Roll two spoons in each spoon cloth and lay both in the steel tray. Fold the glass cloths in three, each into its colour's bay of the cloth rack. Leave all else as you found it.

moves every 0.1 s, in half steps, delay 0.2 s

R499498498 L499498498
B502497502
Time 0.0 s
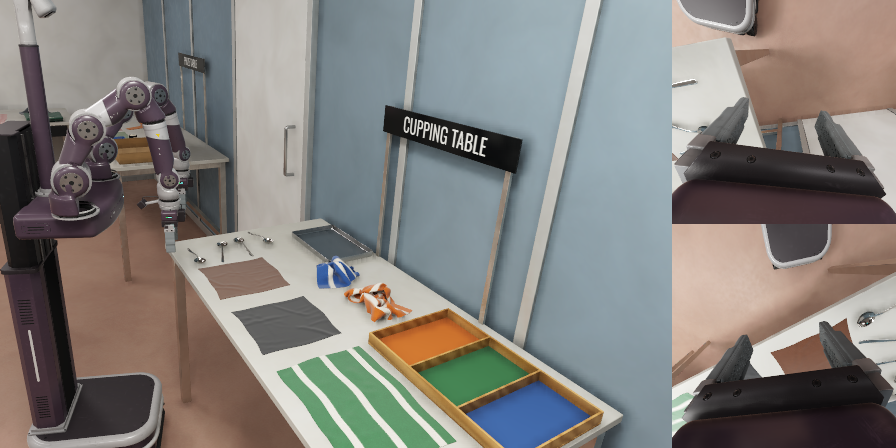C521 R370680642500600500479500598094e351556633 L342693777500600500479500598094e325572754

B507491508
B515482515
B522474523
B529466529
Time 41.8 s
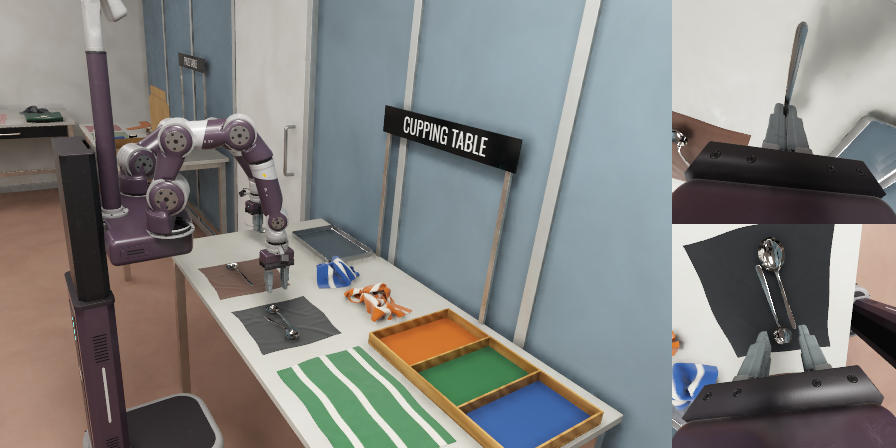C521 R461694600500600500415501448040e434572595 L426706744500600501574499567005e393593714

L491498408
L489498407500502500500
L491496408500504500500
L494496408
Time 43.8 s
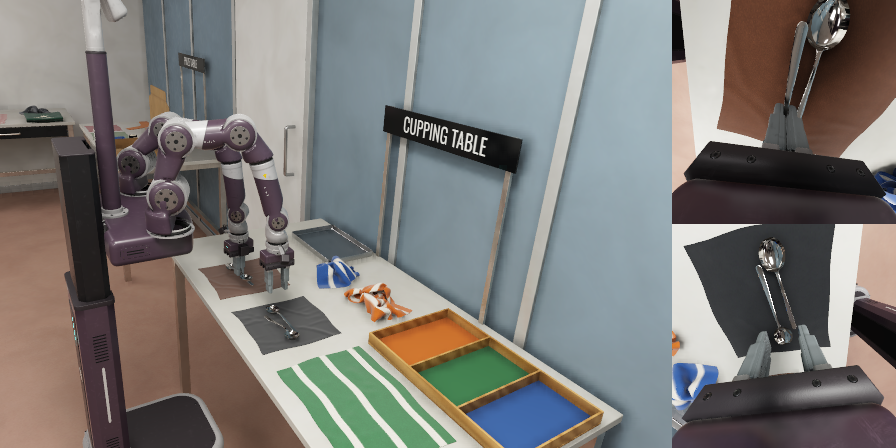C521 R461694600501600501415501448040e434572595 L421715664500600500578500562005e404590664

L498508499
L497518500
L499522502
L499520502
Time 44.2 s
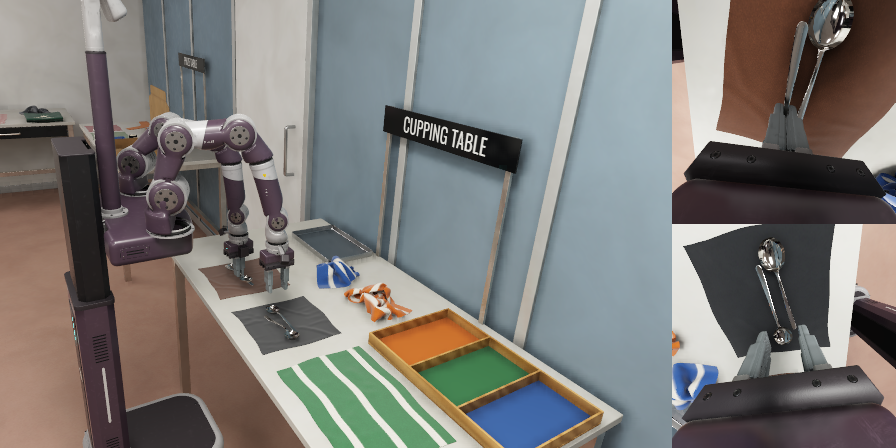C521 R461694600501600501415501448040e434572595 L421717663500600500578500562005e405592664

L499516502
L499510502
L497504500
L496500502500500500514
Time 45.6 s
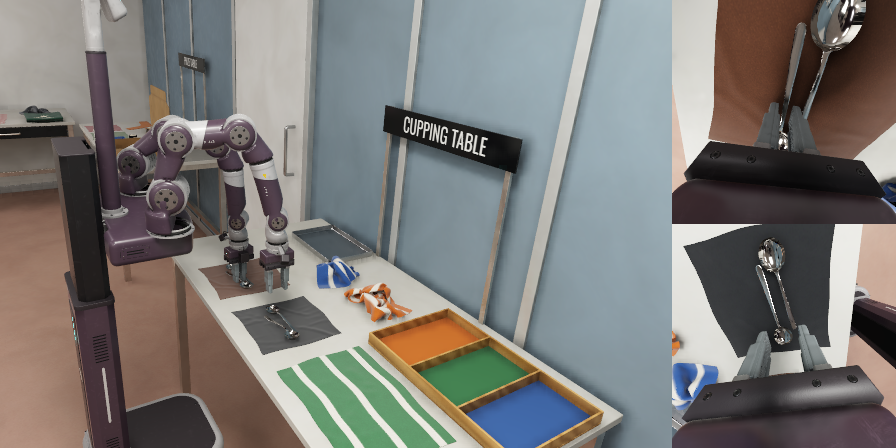C521 R461694600501600501415501448040e434572595 L421721664500600500578500562017e406596664

hold
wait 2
R484500513 L497488500
R468502529500500500503 L497474500500500500504
R452506544 L493458503
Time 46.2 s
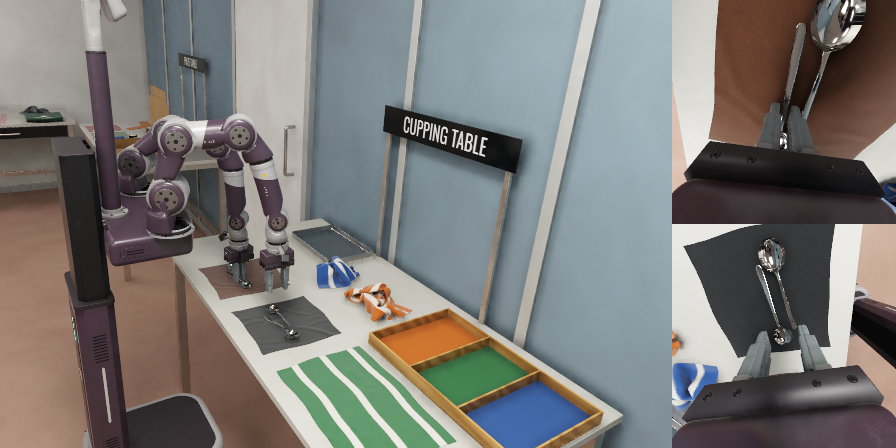C521 R461694601501600501415501448040e434572596 L421721664500600500578500562014e406595664

R439510555500500500496 L487450508
R433512561 L475456514500502500500
R433514561 L463466518500504500506
R433512561502498501500 L455482522500506500500
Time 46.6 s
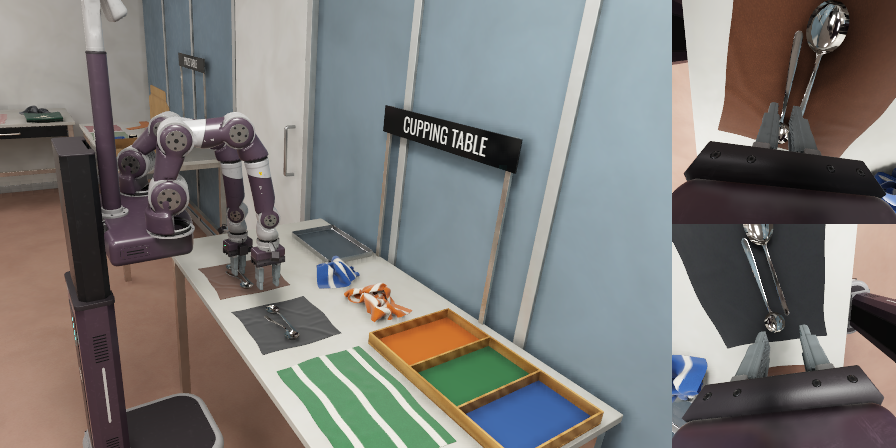C521 R450696611501600500415500448039e430572605 L420712665500600500578500562018e402585666

R432510559 L451494524500506500505
R432512559 L450500523500506500500
R433514558500500503500e458514549 L448502525500506500505
R435516557499500502503 L446504525500506503500
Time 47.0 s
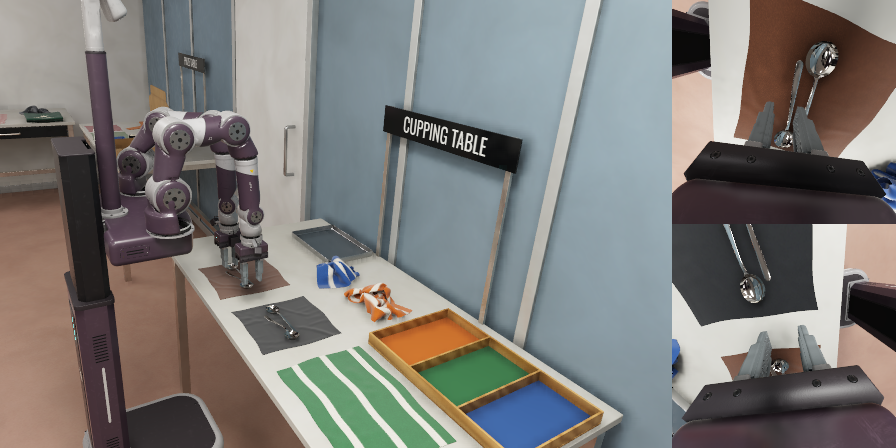C521 R435699624500600500415500447039e423574617 L410708670501600500581500559029e399582670

R437520556 L447504524502508501504
R444536549500500500496 L451512522500508500500
R452552537 L457524519
R464552526 L471530514502502501500
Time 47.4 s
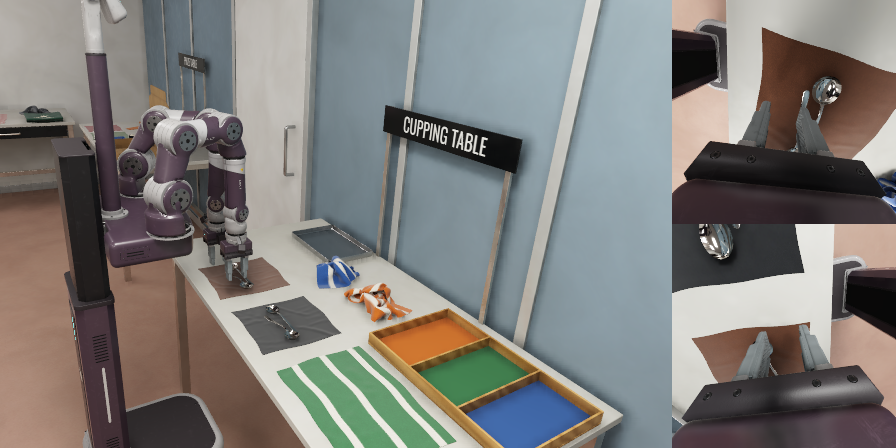C521 R420706637499600499415499447042e416579631 L397710676500600500585500553038e396583676

R473546520 L481530506
R480536515 L490524500
R486524510 L496518499
R492512504e484516474 Le413512488
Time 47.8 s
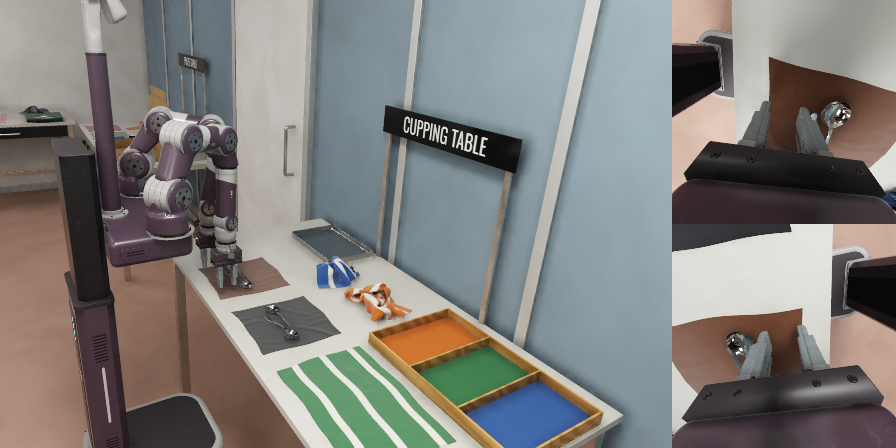C521 R414716641500600499415499447038e411590637 L392717678500600500585500552038e397590678

Re488506475 L500502500
R500498500 Le410500486
Le410500486
Le410498486
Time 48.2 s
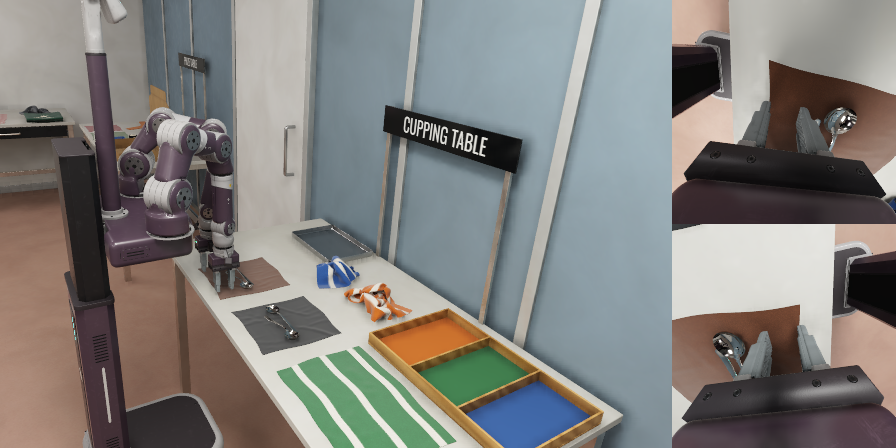C521 R412719642499600499415499447038e408592634 L392718678500600500585500552038e398592679

Le410500486
L498498499e410500486
Le410500486
Re493500485
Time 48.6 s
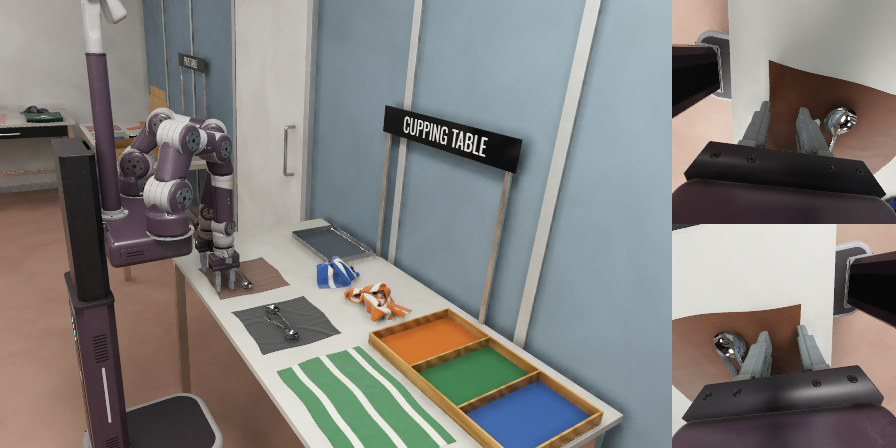C521 R412719642499600500415499447038e409592634 L392718678500600500585500553038e398592679

hold
hold
R499506502 L502506501
R500514503 L505514503
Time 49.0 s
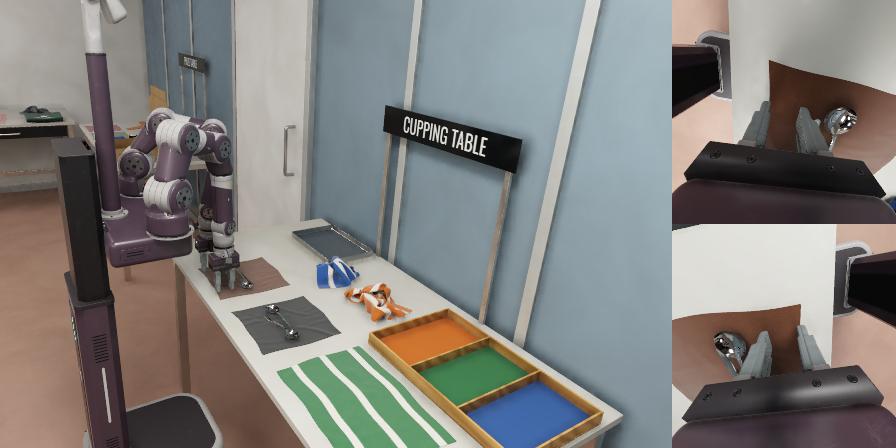C521 R412719642499600500415499447038e408592633 L392718678500600500585500553038e398592679

R500516503 L503516502
R500516503 L502514501
R499512502 L499512502
R498508499 L500508500
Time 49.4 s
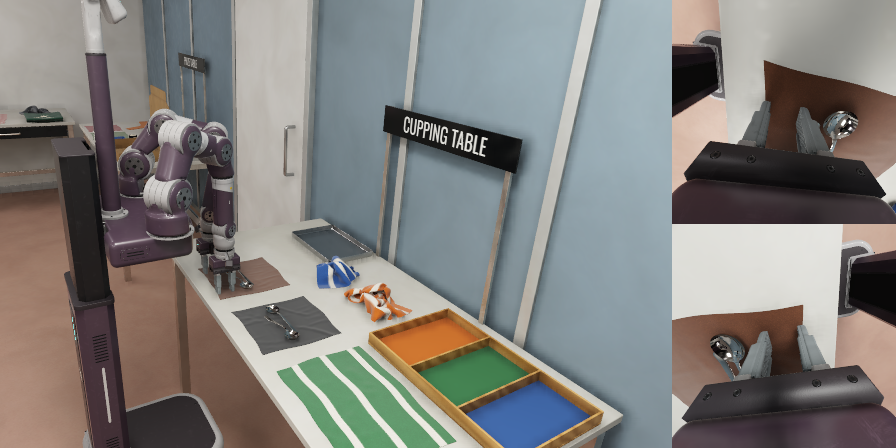C521 R413722643499600499415499447038e409596635 L393722679499600500585500552038e399595680

R498504499e496508488 L500504500e503504500
R498504499500500500492e495508489 L498502499500500500492
R500504500 L500502500
R502504501500500500492 L503502502500500500496
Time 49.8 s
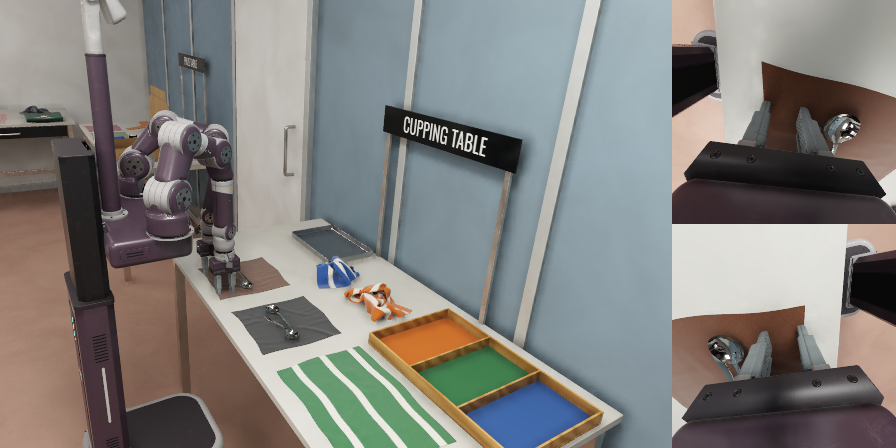C521 R413723643500600500415500447032e408597634 L393723679500600500585500552030e399596680

R505504503 L505502503
R505504503500500500496 L505502503501500498494
R505504503 L505502503
R505504503500500500494 L505502503500500500494
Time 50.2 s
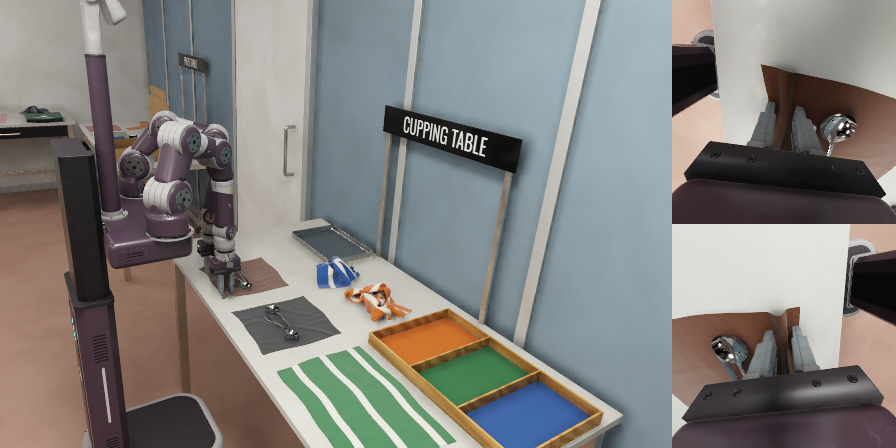C521 R414723644500600500415499447021e409597634 L394723680500600500585500552020e400596680

R505504503 L506504502
R505504503500500500495 L508504503500500500495
R506504502
R508504503500500500497 L506504502501500498497
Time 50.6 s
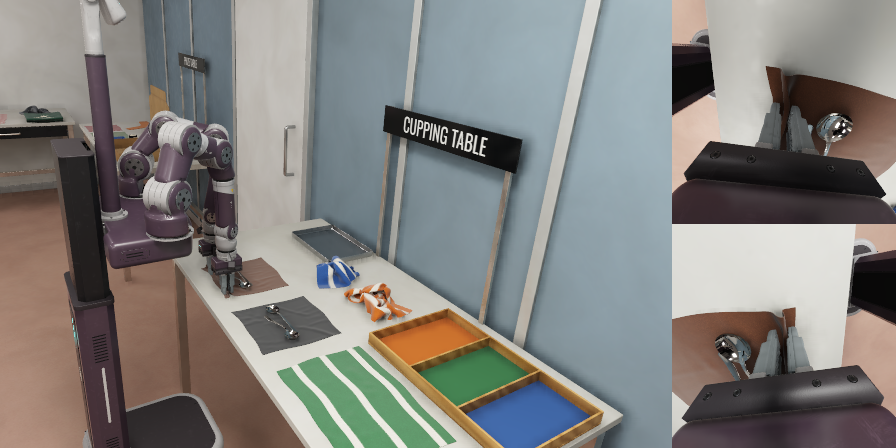C521 R414723645499600500415499447009e409597634 L395723680500600500585500552009e400596681

R507504505 L508504503
R505504503 L505504503500500500500
hold
hold
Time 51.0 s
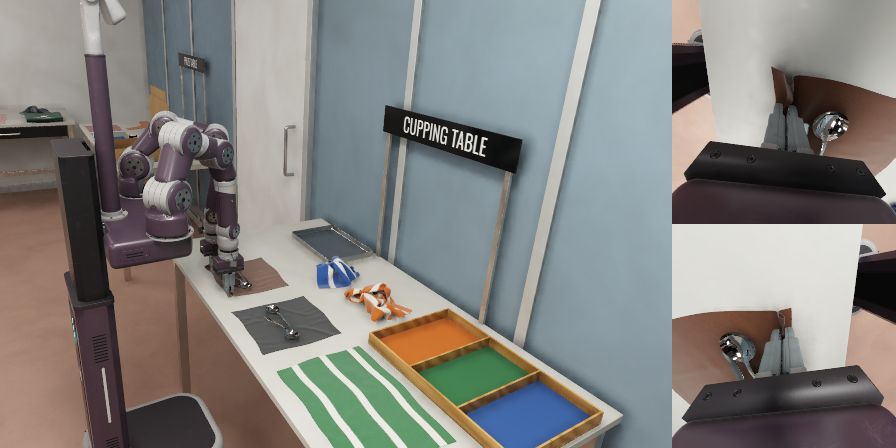C521 R416723645499600499415499447006e410597634 L397723681500600500585500552007e400596681

R501502498500500500490
hold
R500504500 L502504501
R502504501
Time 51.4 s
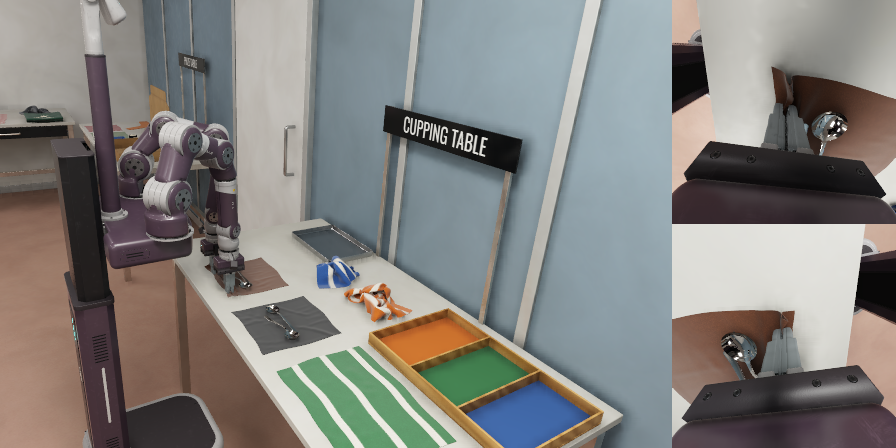C521 R416723645499600499415499447002e410597634 L397723681500600500585500553007e400596681

hold
hold
hold
hold
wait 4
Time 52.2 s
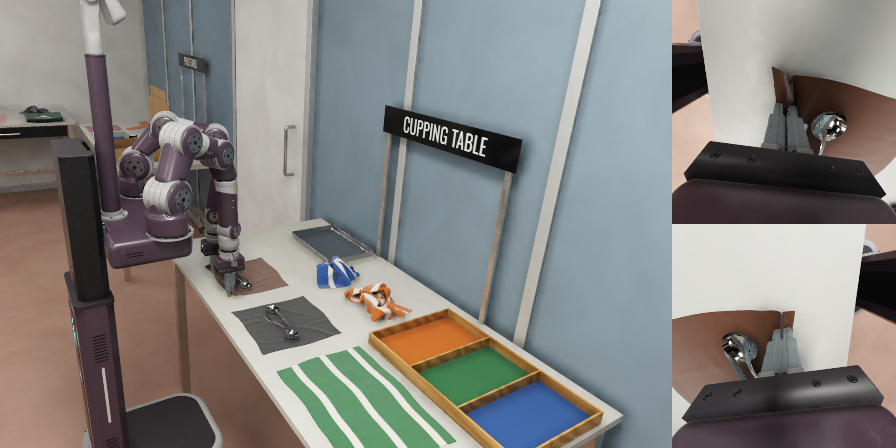C521 R416723646499600499415499447002e410597634 L397723681500600500585500552007e400596681

hold
R500502500
hold
hold
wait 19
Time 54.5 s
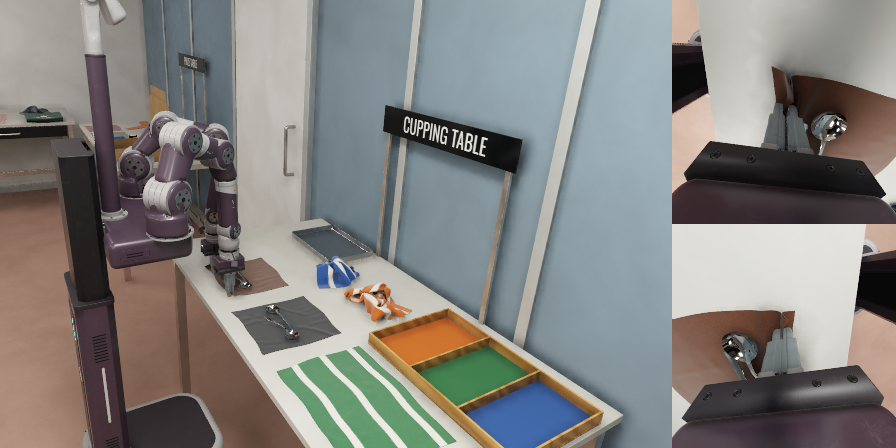C521 R416723646499600499415499447002e410597634 L397723681500600500585500553007e400596681

hold
hold
hold
hold
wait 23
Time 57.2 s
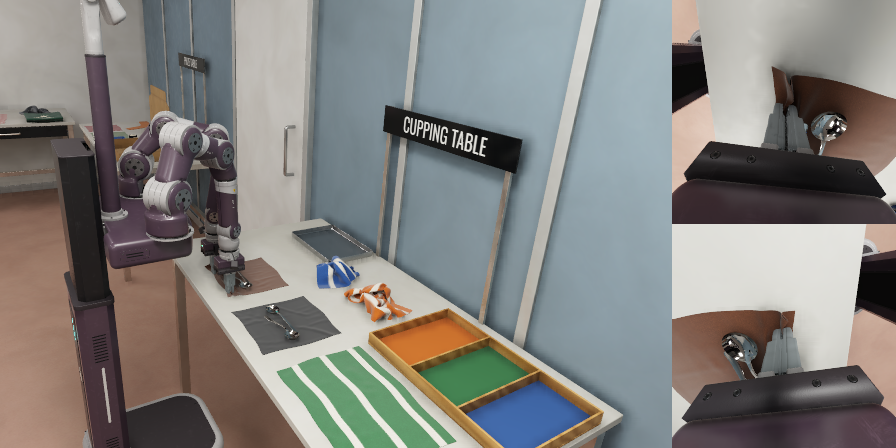C521 R416723646499600499415499447002e410597634 L397723681500600500585500553007e400596681

Le412508480
Le412508480
R500500500 L502502501
R503494500 L503496502499500502500
R506488502500502503500 L505488503498500503500
R508478503498502506500 L507480505498500503500
R509476504495500507500 L508476506497500505500
R511476508495500507500 L510478507494500508500
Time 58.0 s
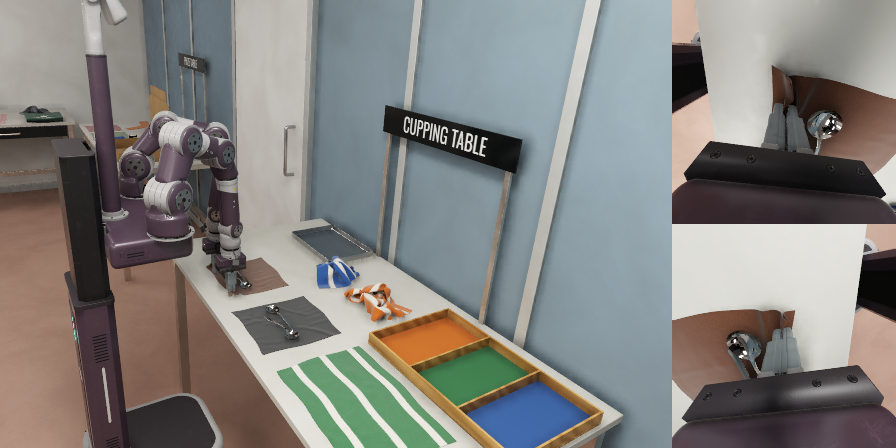C521 R418720646497600499415497448002e411595632 L398721682498600498585503553007e399594683

R515480510494500508500 L514482508494500513500
R519482511492500511500 L516484509494500513500e540490506
R520484509491500513500 L516488509492500511500
R518486510494500513500 L520490514491500513500e444508500
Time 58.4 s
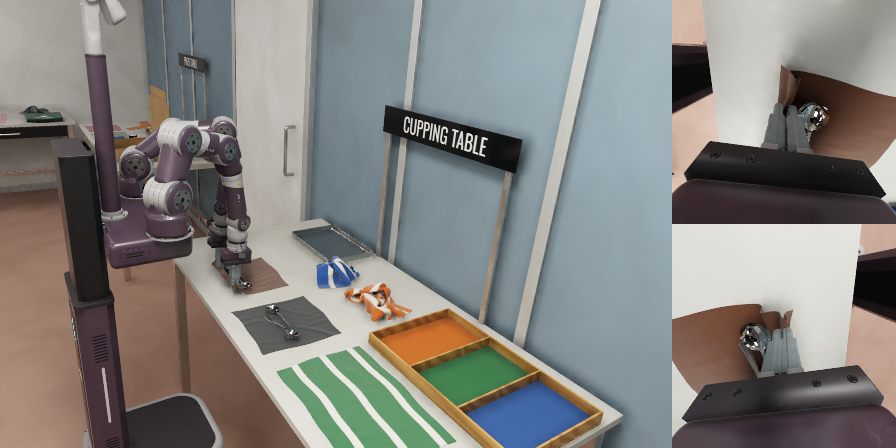C521 R422715649489599493415487448002e415593632 L402716683490599493585512552007e407589687

R519490511495500511500 L519500515490500518500
R519492511492500511500 L521490515491500523500e499508516
R521496512492500511500 L516486526494502530500
R521504512494500513500 L511496537498502530500e450536499
